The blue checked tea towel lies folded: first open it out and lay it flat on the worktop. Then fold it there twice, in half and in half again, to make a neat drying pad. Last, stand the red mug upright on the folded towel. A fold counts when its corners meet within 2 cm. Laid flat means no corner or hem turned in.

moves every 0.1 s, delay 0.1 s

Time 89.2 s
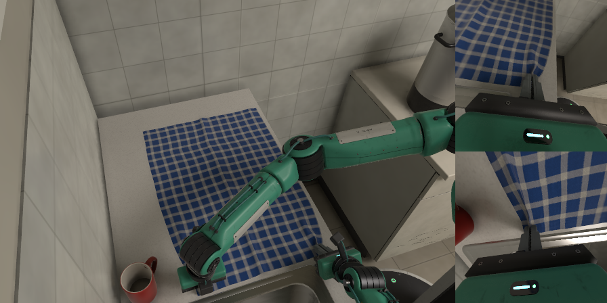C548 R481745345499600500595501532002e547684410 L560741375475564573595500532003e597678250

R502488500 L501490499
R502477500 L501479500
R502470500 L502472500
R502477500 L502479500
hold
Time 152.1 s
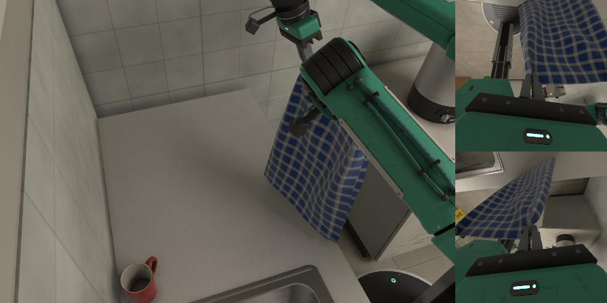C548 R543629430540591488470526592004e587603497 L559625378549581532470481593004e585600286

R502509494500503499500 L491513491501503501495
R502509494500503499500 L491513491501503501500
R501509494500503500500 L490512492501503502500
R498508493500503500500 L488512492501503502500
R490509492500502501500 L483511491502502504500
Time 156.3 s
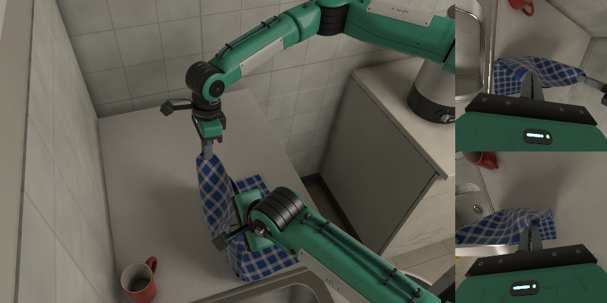C548 R482681406498599485468514594004e558612468 L499679355465583543468447578002e588624272

R499499500500500503500 L500499500513491512500
R499499499500500503500 L500499500513491512500
R500499499501500503500 L499499499513491512500
R500499498501500504500 L500499499513492512500e509521488
L500499500513492512500
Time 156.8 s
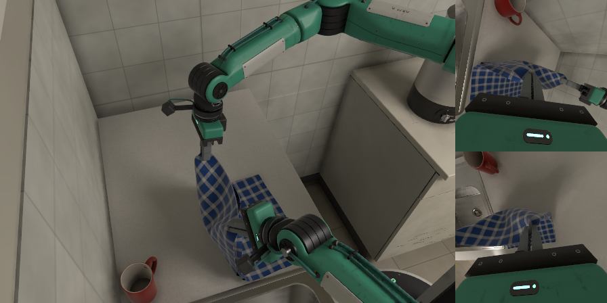C548 R481681406493599485468512594004e559612469 L498679355442563551470425558002e593632260

R499499499500501503500 L500499500513491512500
R499499499500501503500 L500498501513491512500
R499499500501500504500 L500498501513491513500
R500499499501500503500 L500497501513491513500
R500499499501500503500 L499497500514491513500
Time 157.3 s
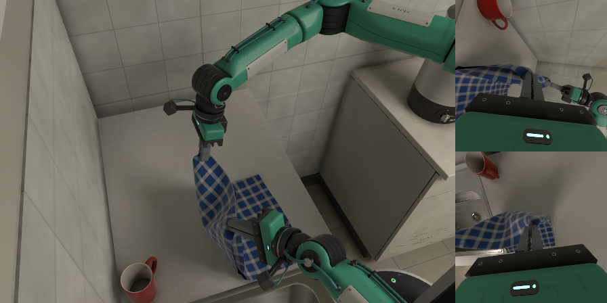C548 R480682406487598486468509594004e560612470 L497679355421534552482407533002e605661260

R499499499500500503500 L498497500514491512500
R498499499500500504500 L497498499513490512500
R490499497501500505500 L490497497510491510500
R482499495501500506500 L481498495508492507500
R476499492501500506500 L475498494505494505500e497506530
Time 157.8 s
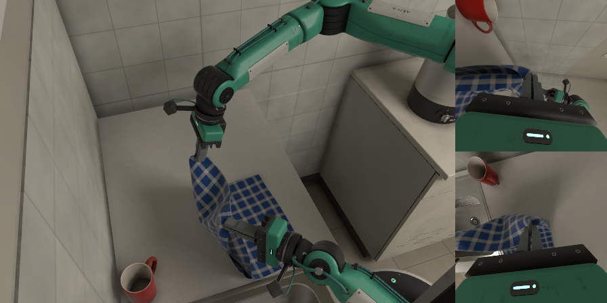C548 R475682405480597487467506594004e559613468 L492679354410510543495401513002e617684277

R474499492501500507500 L474500493503495503500e491497524
R474499493501501507500 L474498492502496501500e488492521
R476498494501501507500 L476497494502497501500e487491522
R480498495501500506500 L480497495502497501500
R485497496501500505500 L486498496501497501500
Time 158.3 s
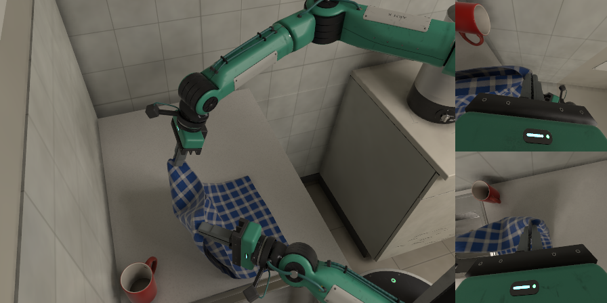C548 R462682402470595488468501595004e554614460 L479679350407505537498400508002e613682287

R493498497 L493498498
R499498498
L502498499
hold
hold
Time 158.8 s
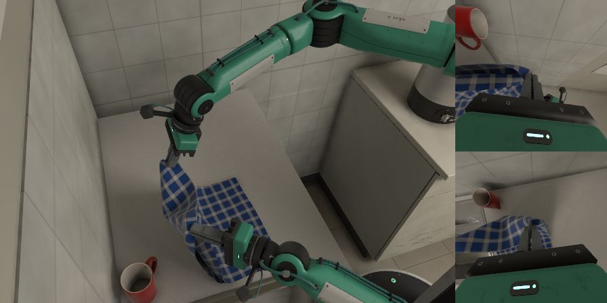C548 R459682401467594489468500595004e553614459 L477679350407505536498400508002e612681290

hold
R502499500 L502498499
hold
R503498500
L502498500
hold
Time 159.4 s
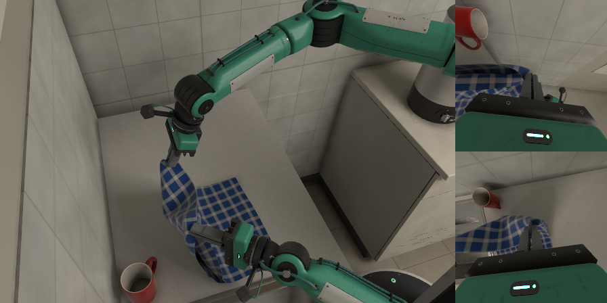C548 R460682401467594489468500595004e554614459 L477679350407505536498400508002e612681289

hold
hold
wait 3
R506499501 L506500501496501499500
R511501504500500501500 L511501503492501497500
R517502507499500502500 L517503505488502495500
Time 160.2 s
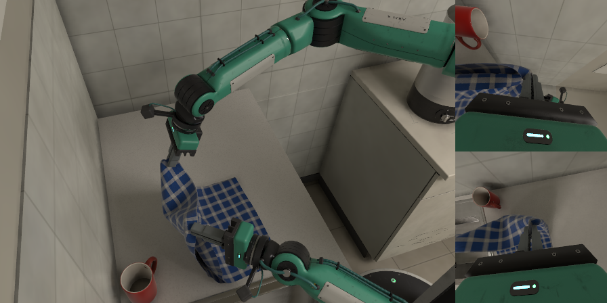C548 R460683402467594489468500595004e555614461 L478679351407507536497401512002e611680287

R521503508499500503500 L521504508485502494500e488481473
R522503509499500503500 L522506509483503493500e486477474
R522504509499499503500 L521506508483503492500e485476480
R521504509499499503500 L521507508483503492500e485476485
R521504509499500503500 L521506508483503493500e486477490
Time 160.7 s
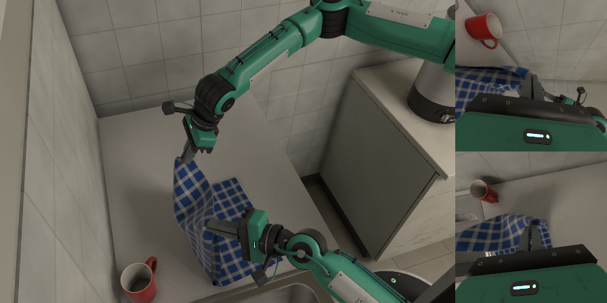C548 R470685407462592487468500595004e562615473 L487682355411528535486409538002e606671275

R521503509 L522506509482503493500e486478495
R522503509499500503500 L522505508483502492500e486479499
R522503508499500503500 L521505508483502492500e486480502
R522504509499500503500 L521505509483502493500e486480506
R522505509499500503500 L522507509483502493500
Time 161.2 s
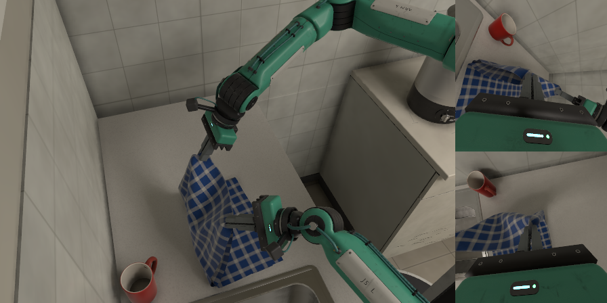C548 R481687412458589486468500595004e570615483 L498686361417550527477427565002e600661273

R523508510 L524509509483502492500
R526513510499499503500 L526513509483502491500
R528517510499499503500e516501515 L528517510483502491500
R530520511499500504500 L529521511483501491500e492493521
R530520511499500504500 L529522511483501491500e493494524
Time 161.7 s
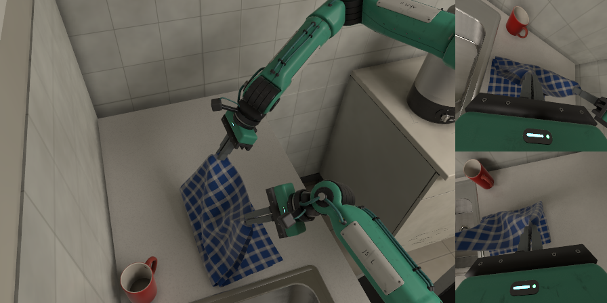C548 R492693417454587484467500595004e577616490 L509692366426566514472451582002e596657278

R531522511499500503500 L529522511484501491500e495496527
R531523511499500503500 L530523511484500491500e497499529
R530522510499500503500 L530523511484500491500e497500531
R529521510499500503500 L530522511484501491500
R525518509499500503500 L525518509486501492500
